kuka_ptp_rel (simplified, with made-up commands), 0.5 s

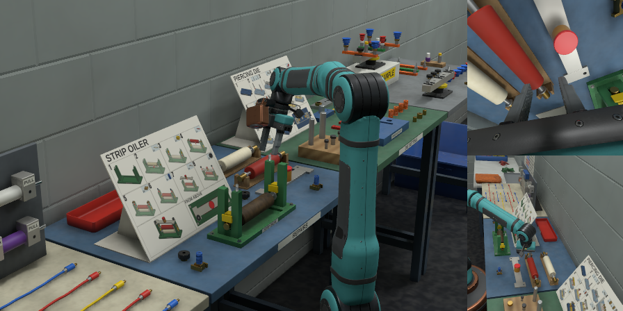R joints 56 -3 107 16 84 -120, 407 -408 930, 15 26 -95, -87 49 -1, 43. Base. Camera -169 1783 1724, 28 -90 -34, -95 -30 0

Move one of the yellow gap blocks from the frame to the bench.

PTP_REL {A1 6.82, A2 -14.21, A3 10.25, A4 13.33, A5 -1.74, A6 19.78}
